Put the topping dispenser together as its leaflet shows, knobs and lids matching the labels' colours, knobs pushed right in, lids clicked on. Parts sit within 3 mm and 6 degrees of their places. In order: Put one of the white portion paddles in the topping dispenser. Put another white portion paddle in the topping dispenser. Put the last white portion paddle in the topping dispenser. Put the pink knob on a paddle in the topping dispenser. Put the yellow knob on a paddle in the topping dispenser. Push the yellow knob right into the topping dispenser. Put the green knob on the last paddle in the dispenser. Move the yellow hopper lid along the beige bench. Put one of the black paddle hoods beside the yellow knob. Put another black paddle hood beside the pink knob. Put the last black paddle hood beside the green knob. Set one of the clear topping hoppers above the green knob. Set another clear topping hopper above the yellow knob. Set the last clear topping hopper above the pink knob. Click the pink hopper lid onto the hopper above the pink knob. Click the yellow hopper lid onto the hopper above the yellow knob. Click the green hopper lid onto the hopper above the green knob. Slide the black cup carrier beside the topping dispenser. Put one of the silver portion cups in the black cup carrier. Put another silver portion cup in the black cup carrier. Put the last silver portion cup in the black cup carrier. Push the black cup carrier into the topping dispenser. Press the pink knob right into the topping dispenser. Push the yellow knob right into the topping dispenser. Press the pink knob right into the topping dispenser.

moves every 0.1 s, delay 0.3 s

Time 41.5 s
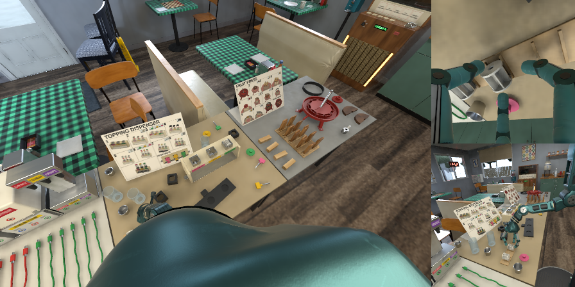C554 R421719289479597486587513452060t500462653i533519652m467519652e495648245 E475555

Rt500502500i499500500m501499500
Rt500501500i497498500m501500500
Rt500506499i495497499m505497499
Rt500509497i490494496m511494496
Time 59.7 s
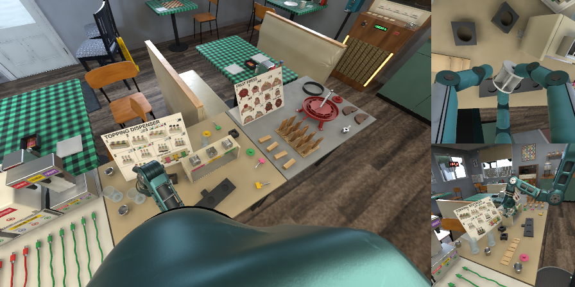C554 R443680323517594529592474529037t500474652i524514653m476514653e484646260 E475555

R528494532501499498500
R529497533500497497500i489493496m512493495
R529499534499496496500i488493496
R529501535498496496500
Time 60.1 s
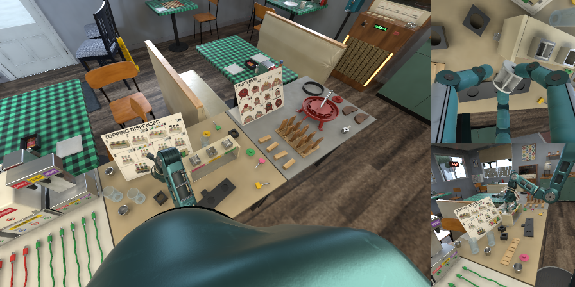C554 R457676339517593532592474528037t500474652i524514653m477514653e485644269 E475555

R529503535498496496500
R530504534498496496500i487493495m512493495
R529504531497496495500
R527503529497496496500
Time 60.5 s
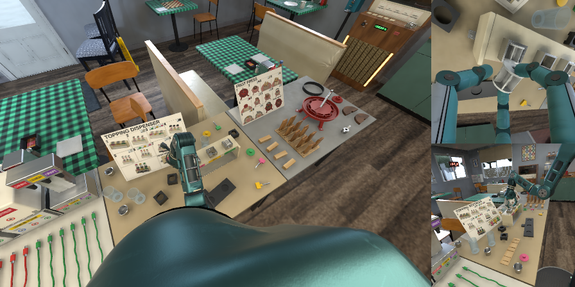C554 R468676352519593531589471534037t500474652i524514653m477513652e486641278 E475555

R524503525498496497500i487492495m513493495
R522503521498497497500
R518504516498498497500i486492494
R515505512498498497500
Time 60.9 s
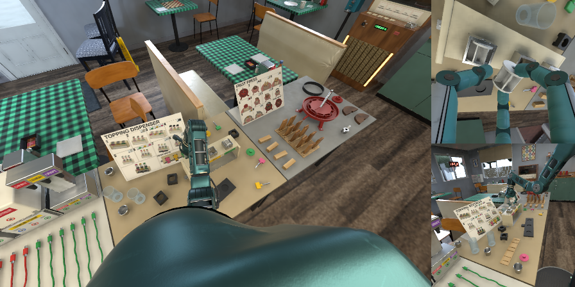C554 R480678365523593528585467541037t500474652i524514653m477513652e489635290 E475555

R512506509498498498500m513492495
R510505508498498498500i486492494
R508504506m514492495
R505502504499500499500i485492494
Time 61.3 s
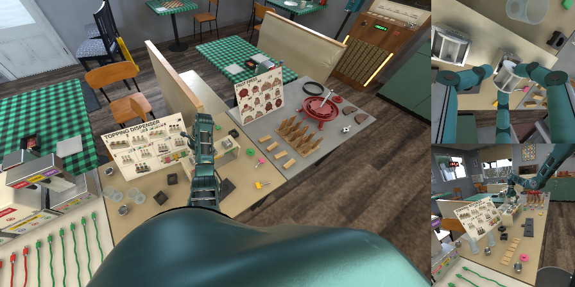C554 R488680371525593526582465545037t500474652i524514653m477514653e491630298 E475555

R502501502
hold
R500500500
Ri485491493m515491494
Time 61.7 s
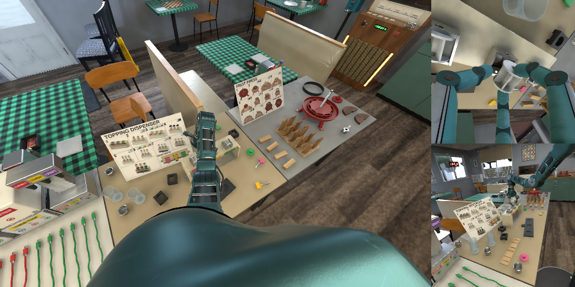C554 R491682374527593524581465547037t500474652i523513653m476514653e492627302 E475555

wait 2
R500502499m515491493
R500504499
R500505499m516491493
R500504499500501500500i484491493
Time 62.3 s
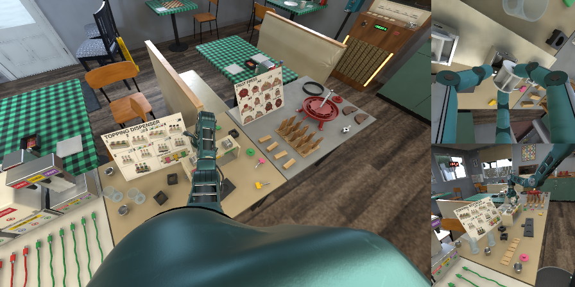C554 R491682374527593524581465547037t500474652i523513653m476514653e492627302 E475555

R500504499
R500503499
R500502498m516491492
R500501498
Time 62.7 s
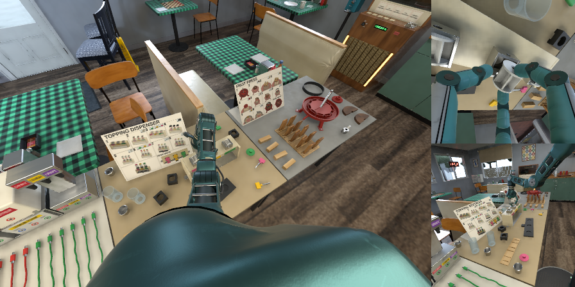C554 R491684374527593524582465546036t500474652i523513653m477514653e492627302 E475555

R500502499498500499500m517490492
R500503500497500498500
R500503500497500498500i483490492
R501503500498500499500
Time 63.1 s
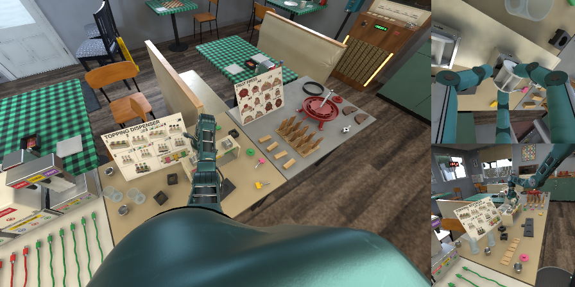C554 R491685373527593524581465546036t500474652i523514653m477513653e492628301 E475555

hold
hold
Ri482490492
hold
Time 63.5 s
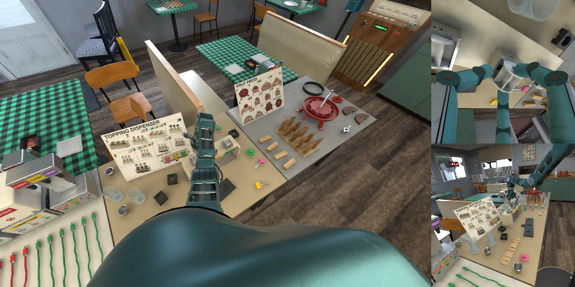C554 R491686373529593521581465548036t500474652i524514653m477513652e492626303 E475555

R500500499
R500501499499501499500
R501502500498500499500i482489492
R501504500498500499500i481489491m517490492
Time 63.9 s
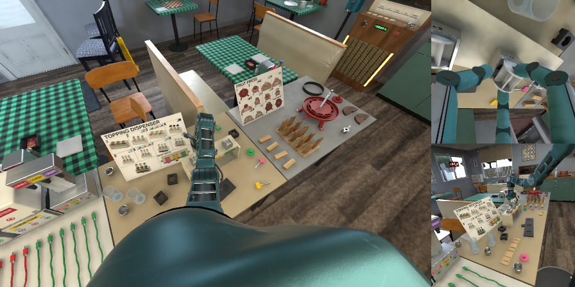C554 R491686373529593521581465548036t500474652i524514653m477513653e492625303 E475555

R501506500498500499500
R500506500
R501506500499501499500
R501505500
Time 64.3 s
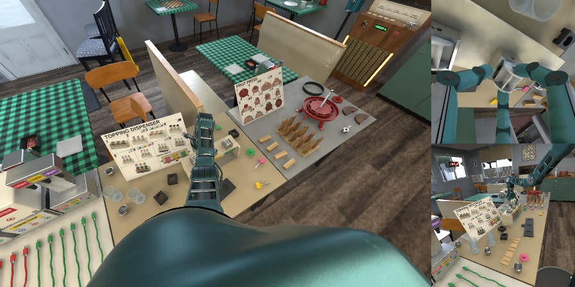C554 R491687374530593519580464548036t500474652i524514653m477513652e491624305 E475555

R500503499
Ri480489491
hold
hold
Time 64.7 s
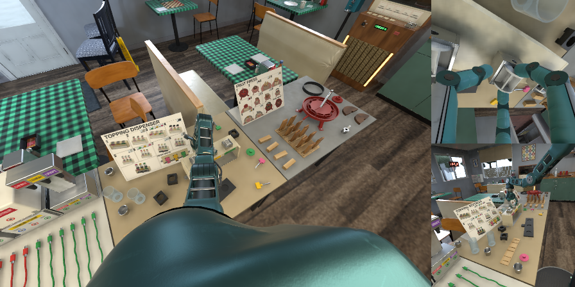C554 R491690374531593518580464548036t500474652i524514653m477513652e491623306 E475555

Rt500494500i485491492m512493493
Rt500489500i490495493m507496494
Ri492495493m505497494
Ri494496494m504498495
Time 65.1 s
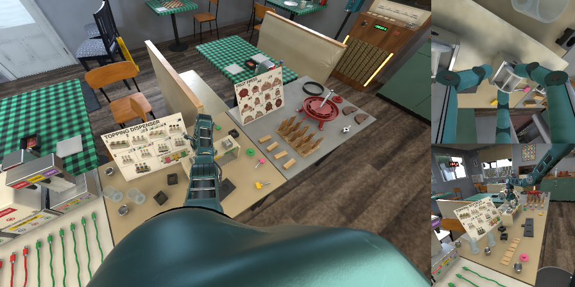C554 R491690374531593518580464548036t500474653i524514653m477513652e491623306 E475555

Ri495497496m503498497
Ri496498498m501499499
Ri498499499m500500499
Ri499499500m499501500
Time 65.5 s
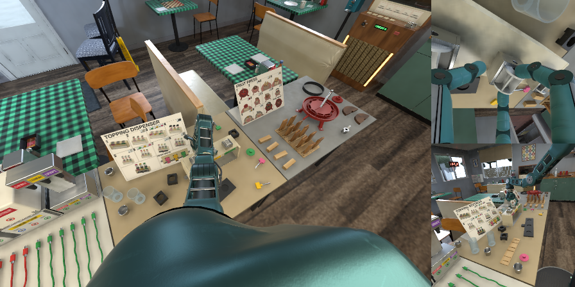C554 R491690374531593518580464548045t500464653i524514649m476514649e491623306 E475555

Ri500500501m498501501
R500500500i501501502m497502502
Ri502501502m496503502
Ri503502502m495503502
